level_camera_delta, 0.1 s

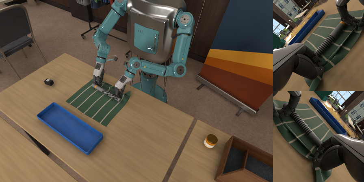R -213 839 841, 0 100 -2, -41 -2 -91, 1, tips 17 42 121, 21 57 123, 5 59 123. L -70 838 742, -2 100 -1, 70 2 71, 0, tips 16 -42 122, 21 -56 124, 5 -57 124. Base. Camera 1691, 3 74 67, 100 -4 0

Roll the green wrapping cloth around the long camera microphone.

R499503501501500500499t500503499i499497500m500499501 L502505499500500499500t500495499i500504499m500501500 B500500500
